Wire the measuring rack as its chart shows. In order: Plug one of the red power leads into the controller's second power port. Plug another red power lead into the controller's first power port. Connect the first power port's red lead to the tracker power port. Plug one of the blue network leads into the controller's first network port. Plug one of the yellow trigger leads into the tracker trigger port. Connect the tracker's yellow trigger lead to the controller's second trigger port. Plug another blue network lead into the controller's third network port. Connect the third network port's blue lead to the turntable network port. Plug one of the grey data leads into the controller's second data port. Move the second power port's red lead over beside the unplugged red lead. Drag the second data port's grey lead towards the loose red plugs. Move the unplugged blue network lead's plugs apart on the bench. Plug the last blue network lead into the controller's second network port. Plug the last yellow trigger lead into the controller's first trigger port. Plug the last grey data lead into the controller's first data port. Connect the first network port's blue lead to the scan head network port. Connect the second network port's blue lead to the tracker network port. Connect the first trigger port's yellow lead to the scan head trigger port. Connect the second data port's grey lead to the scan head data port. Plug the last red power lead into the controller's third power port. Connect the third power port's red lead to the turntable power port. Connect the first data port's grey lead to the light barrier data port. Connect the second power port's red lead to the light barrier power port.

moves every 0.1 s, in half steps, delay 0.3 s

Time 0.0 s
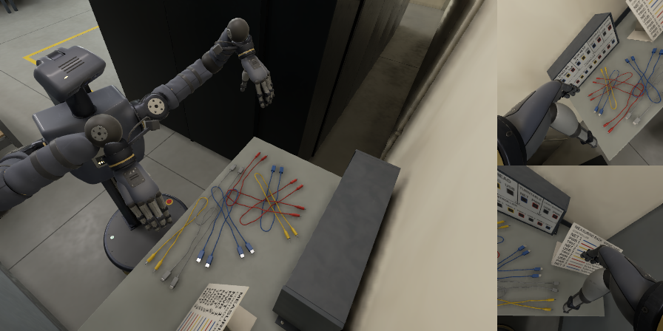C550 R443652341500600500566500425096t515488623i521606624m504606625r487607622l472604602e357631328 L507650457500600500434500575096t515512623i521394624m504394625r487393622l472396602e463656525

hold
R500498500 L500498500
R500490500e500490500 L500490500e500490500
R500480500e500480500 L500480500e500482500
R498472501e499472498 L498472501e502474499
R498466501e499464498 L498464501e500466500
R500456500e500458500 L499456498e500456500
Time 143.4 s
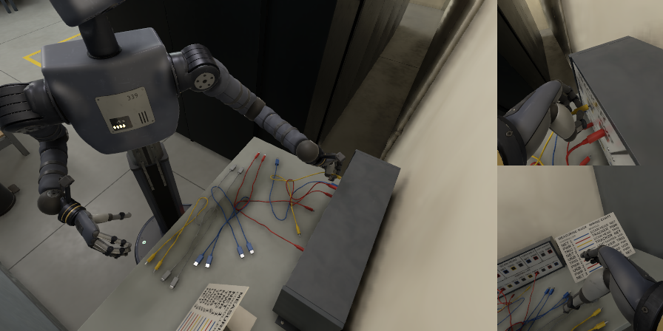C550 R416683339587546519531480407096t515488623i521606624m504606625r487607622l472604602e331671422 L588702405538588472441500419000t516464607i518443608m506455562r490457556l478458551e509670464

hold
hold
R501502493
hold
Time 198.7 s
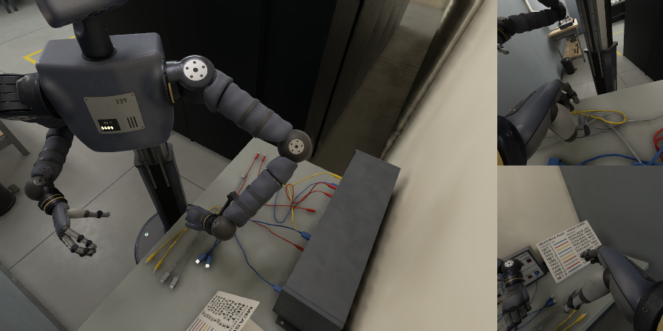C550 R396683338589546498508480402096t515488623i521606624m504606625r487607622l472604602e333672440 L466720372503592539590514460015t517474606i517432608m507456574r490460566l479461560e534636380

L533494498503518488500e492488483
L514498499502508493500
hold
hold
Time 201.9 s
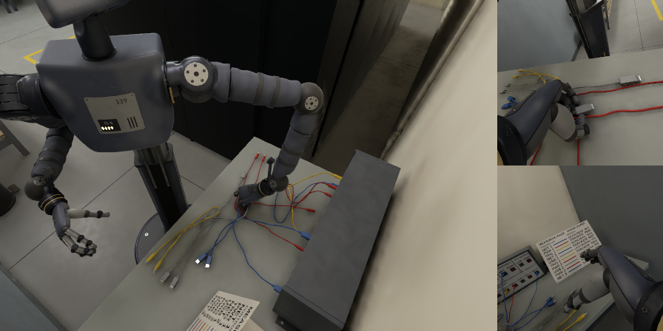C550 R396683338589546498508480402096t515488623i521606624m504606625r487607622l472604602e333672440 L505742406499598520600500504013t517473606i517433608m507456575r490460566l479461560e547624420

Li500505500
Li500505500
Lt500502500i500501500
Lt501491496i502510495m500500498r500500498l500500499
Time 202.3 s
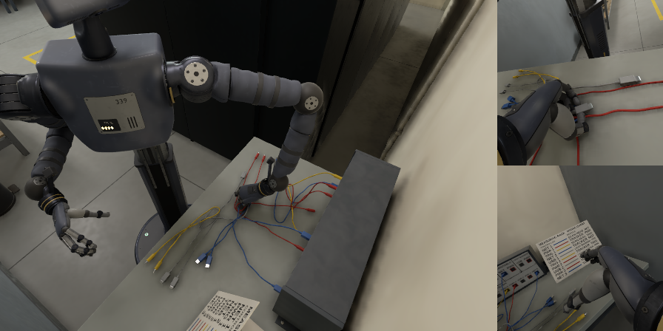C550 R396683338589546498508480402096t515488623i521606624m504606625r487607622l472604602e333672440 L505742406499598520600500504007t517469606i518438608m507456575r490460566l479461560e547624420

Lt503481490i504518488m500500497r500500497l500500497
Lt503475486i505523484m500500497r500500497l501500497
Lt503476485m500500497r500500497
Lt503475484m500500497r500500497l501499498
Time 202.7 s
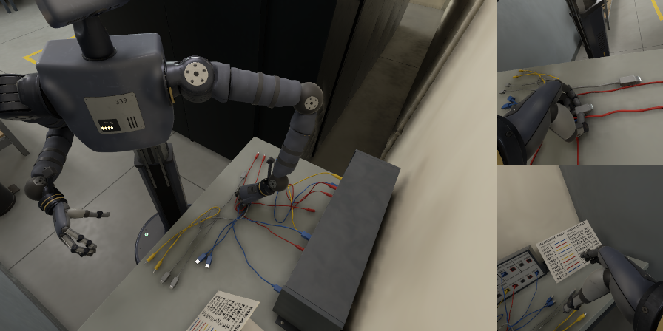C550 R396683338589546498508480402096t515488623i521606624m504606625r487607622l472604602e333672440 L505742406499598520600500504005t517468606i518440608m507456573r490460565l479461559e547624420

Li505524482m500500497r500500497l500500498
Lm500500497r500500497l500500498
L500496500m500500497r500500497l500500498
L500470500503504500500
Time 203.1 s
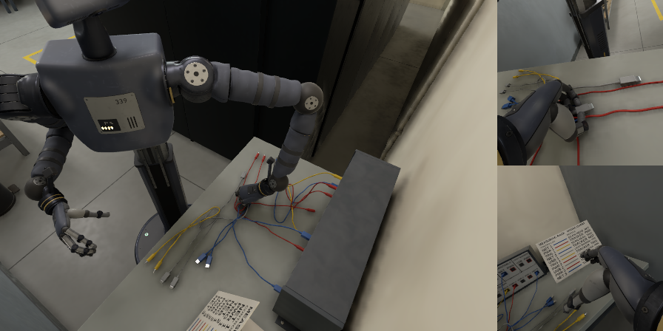C550 R396683338589546498508480402096t515488623i521606624m504606625r487607622l472604602e333672440 L505742406499598520600500504004t518467607i519440609m507456570r490460562l479461556e547624420

L500438500506508501500m500500497r500499498l500499498
L503408498514518499500
L507392492524532499500
L508394481528542497500t503475483m500499498r499499499l500499499
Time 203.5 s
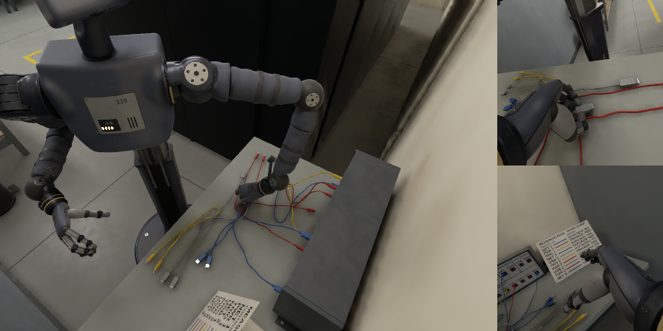C550 R396683338589546498508480402096t515488623i521606624m504606625r487607622l472604602e333672440 L505738406499598521600501502004t518467607i518440609m507456566r491460558l479460553e547622422

L510404470526546495500
L511424454524550492500
L510444440518554491500r500499499
L508470424512554493500
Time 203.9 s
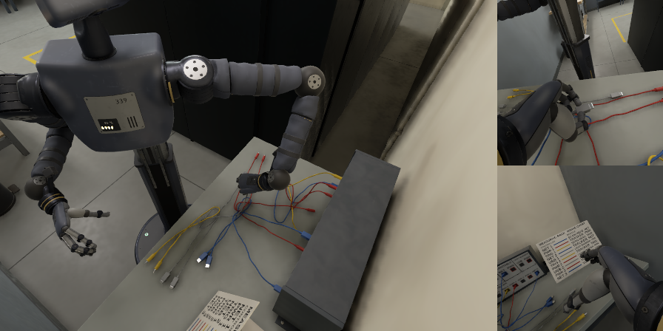C550 R396683338589546498508480402096t515488623i521606624m504606625r487607622l472604602e333672440 L506715405507593535597501478004t518467607i518440609m507455563r490459557l478459552e547615428

L507494412508554494500
L505518404503554498500
L506534398500554500500
L508544394498552501500e455532384
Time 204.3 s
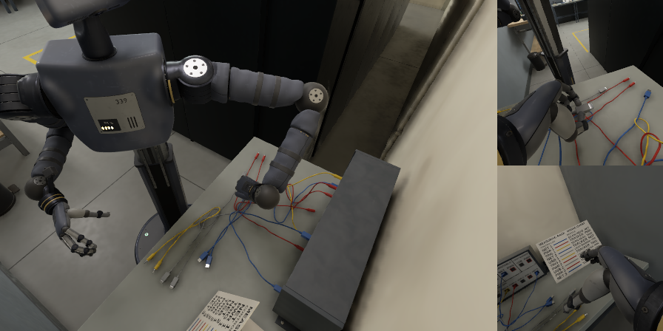C550 R396683338589546498508480402096t515488623i521606624m504606625r487607622l472604602e333672440 L509705393525588539584500446004t518467607i518440609m507455563r490458556l478459551e548618412

L508548394498552501500e449528391
L508548394497552502500e444528405
L508546397497552502500e442530419
L513546403497554502500e442524429
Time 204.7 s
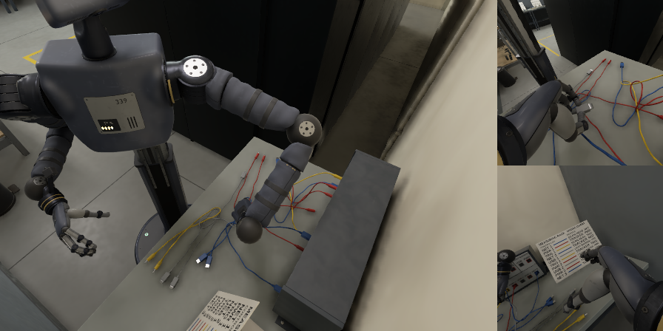C550 R396683338589546498508480402096t515488623i521606624m504606625r487607622l472604602e333672440 L512712371539588527557500418004t518467607i518440609m507455563r490458556l478459551e541626387

L517544412498556501500
L522538429500556500500
L527532450499556498500
L536524478500554497500
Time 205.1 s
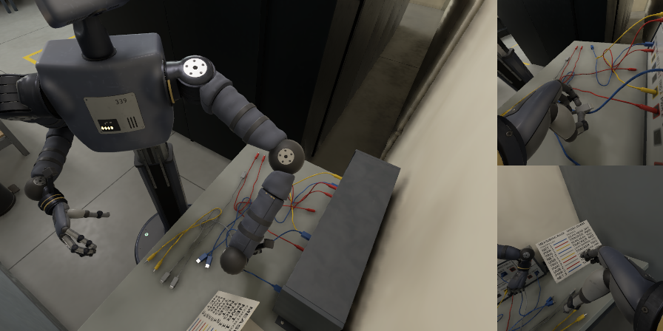C550 R396683338589546498508480402096t515488623i521606624m504606625r487607622l472604602e333672440 L515723345545589507516500401004t518467607i518440609m507455563r490458556l478459551e528632368

L542514506501554494500
L550506533501554492500
L555500547500550490500e545490546
L552500529500534493500e538498544
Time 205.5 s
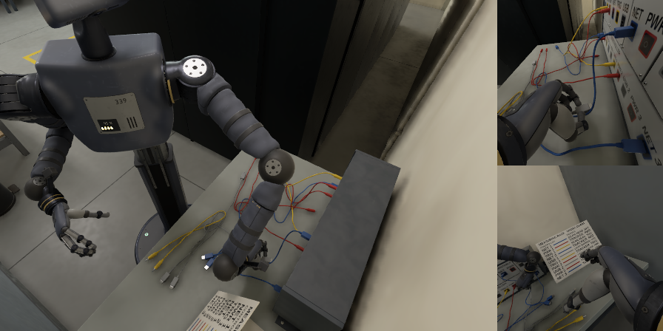C550 R396683338589546498508480402096t515488623i521606624m504606625r487607622l472604602e333672440 L521729336546588489475501403004t518467607i518440609m507455563r490458556l478459551e521634361

L545502506501520494500e523502530
L529502496e512504519
L515502496e506508515
L504500499500500500500
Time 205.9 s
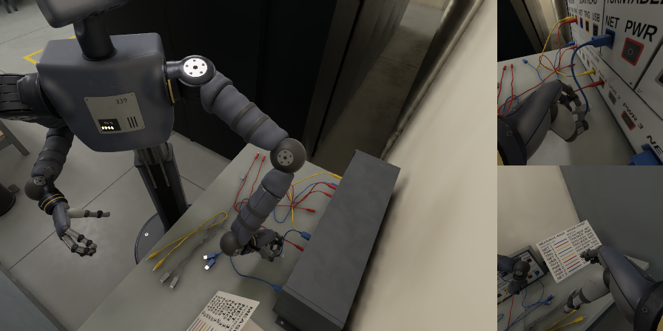C550 R396683339589546498508480402096t515488623i521606624m504606625r487607622l472604602e333672440 L532730342545586475446504416004t518467607i518440609m507455563r490458556l478459551e529632369

L501500502
hold
L500500500
hold
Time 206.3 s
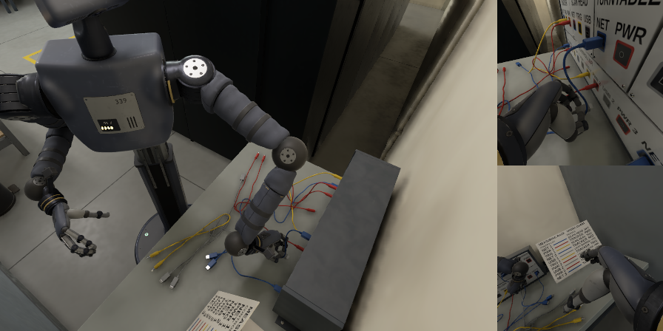C550 R396683338589546498508480402096t515488623i521606624m504606625r487607622l472604602e333671440 L535730341545585474444505417004t518467607i518440609m507455563r490458556l478459551e530634372

L500500497500502500500
L514500489500504500500
L528500481502504499500
L533498480
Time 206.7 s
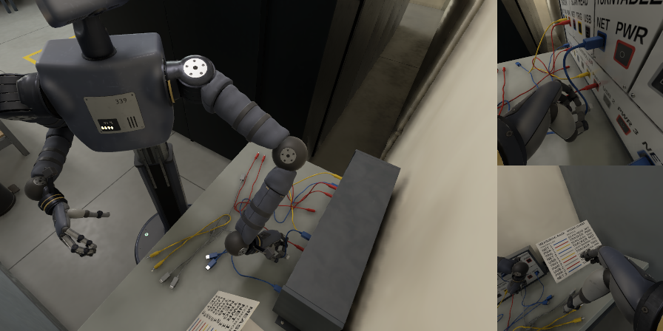C550 R396683338589546498508480402096t515488623i521606624m504606625r487607622l472604602e333671440 L535730341545585474444505417004t518467607i518440609m507455563r490458556l478459551e530634372

L525500484500502500500
L517500490
L510498493
L508498494
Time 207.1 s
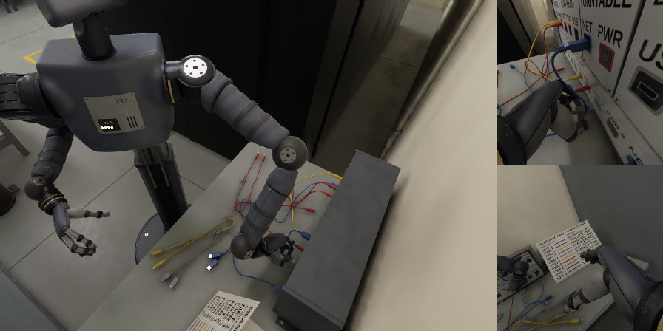C550 R396683338589546498508480402096t515488623i521606624m504606625r487607622l472604602e333671440 L541730337545585474442505418004t518467607i518440609m507455563r490458556l478459551e530633372

L508500494
hold
hold
hold
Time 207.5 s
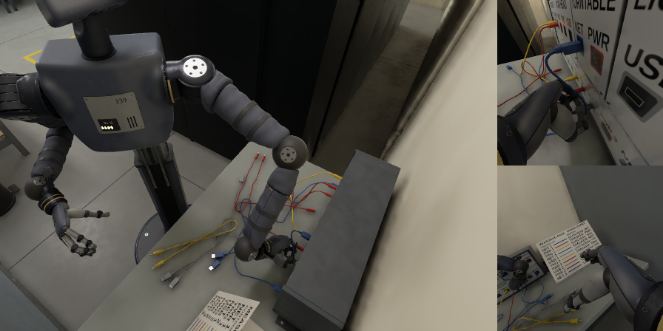C550 R396683338589546498508480402096t515488623i521606624m504606625r487607622l472604602e333671440 L543730336545585474442505419004t518467607i518440609m507455563r490458556l478459551e531633372

L507500492
L509498488
L511498484
L512498483
L514498482
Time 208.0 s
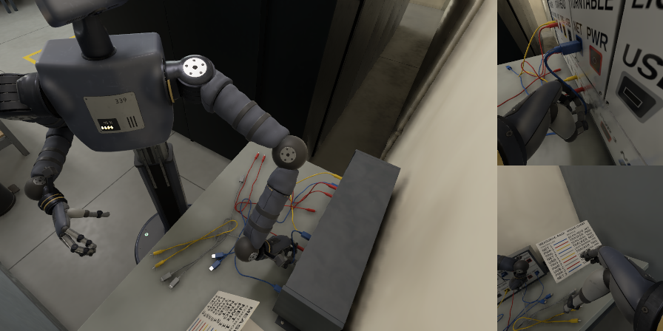C550 R396683338589546498508480402096t515488623i521606624m504606625r487607622l472604602e333671440 L543730336545586474442505419004t518467607i518440609m507455563r490458556l478459551e531633372

L516498481
L517500480
L517500480
hold
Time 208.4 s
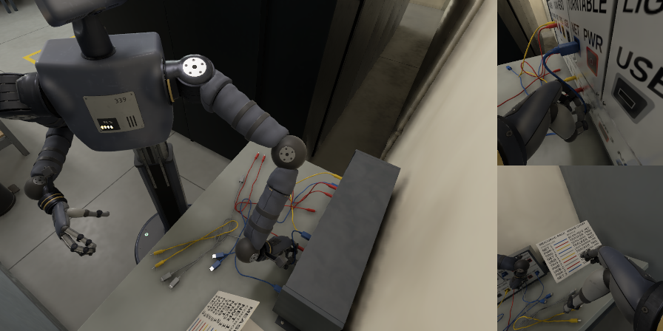C550 R396683339589546498508480402096t515488623i521606624m504606625r487607622l472604602e333671440 L543730335545586474442505419004t518467607i518440609m507455563r490458556l478459551e530633372

hold
hold
L502500493t504476484r500499500
L495498504500500500500t503482490i504519487m500501502r500500501l500500501
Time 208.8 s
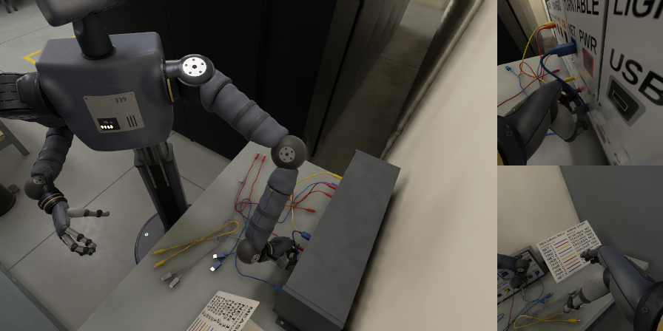C550 R396683339589546498508480402096t515488623i521606624m504606625r487607622l472604602e333671440 L544730335545586474442506419004t517466607i518439609m507455563r490458556l478459551e530633372

L494498505t501495497i501505495m500501506r500501503l501503503
Lt500506499i499494498m500502508r500502508l501502505
L494498502t499509501i498492499m499501508r500501505l500501504
Lt499510502i499492500m499500506l500500503
Lt499505500i499496500r500500502
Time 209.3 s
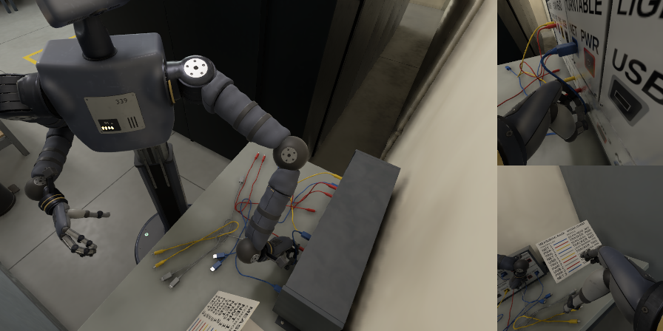C550 R396683338589546498508480402096t515488623i521606624m504606625r487607622l472604602e333671440 L544730335545585474442506419004t518467607i519440609m507456564r490458557l478459552e531633372

Li500499500l500500502
L503502500i500501500r500500502
L503502500r500500502l500500502
hold
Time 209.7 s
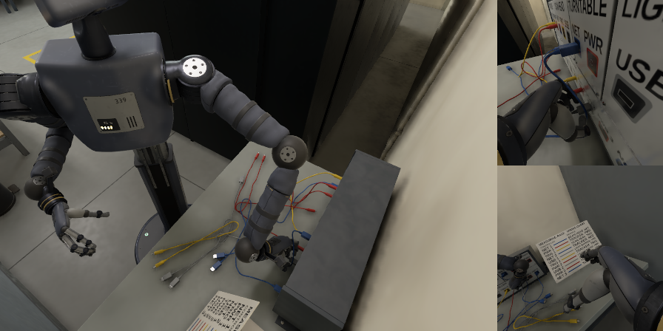C550 R396683338589546498508480402096t515488623i521606624m504606625r487607622l472604602e333671440 L543729335545586474442506419017t517476607i517431608m506457574r490459563l478461557e531633372

Ll501500501
Lt500499500
hold
L494486505
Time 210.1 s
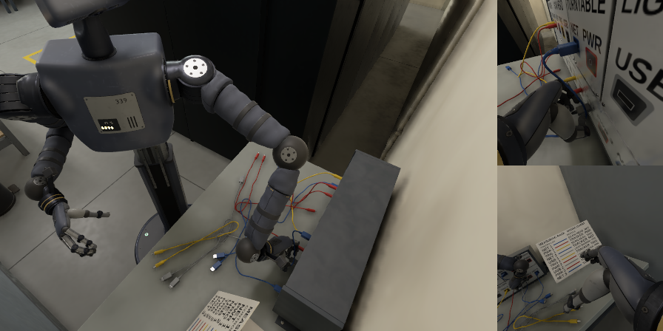C550 R396683338589546498508480402096t515488623i521606624m504606625r487607622l472604602e333671440 L544730335545586474442506419016t517476606i517432608m506457574r490459566l478461559e531633372

L483460510
L467432502502496499500t500499500i500502500
L454414485503490498500t501496499i501504499m500500498r500500498l500500499
L444404469505484496500t500499500i500501500m501500500r500501500l500501500
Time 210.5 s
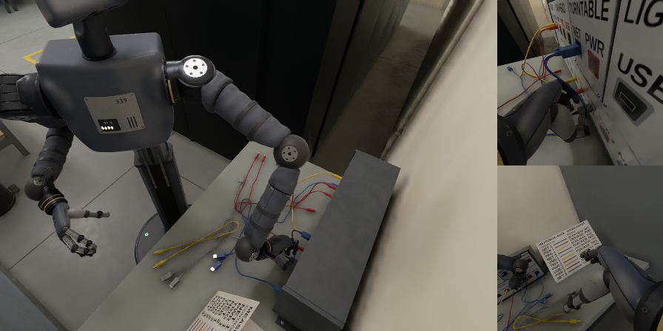C550 R396683338589546498508480402096t515488623i521606624m504606625r487607622l472604602e333671440 L543728336545586474442506419015t517475606i517432608m506457574r490459566l479461559e531632373

L443400460506482495500t501497499i501503499m500500499r500500499l500500499
L438402461506482495500t500497499i500503499m500500497r500500497l501500497e473464453
L433406467506482495500t500501501i500498501m500500501r500500501l500500501e460442440
Re500502500 L426412481505482496500t500503501e453424437
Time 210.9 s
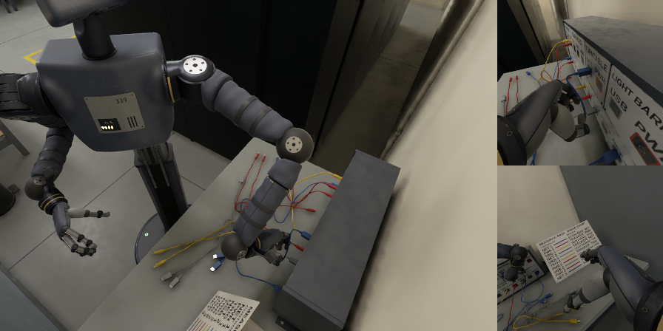C550 R396683338589546498508480402096t515488623i521606624m504606625r487607622l472604602e333671440 L533709333548585480449508414012t517472606i517434607m506457573r490460565l479461559e532625371

L448446494r500500502l500500502e466448458
L480482500502494499500i500499500r500500501
hold
hold
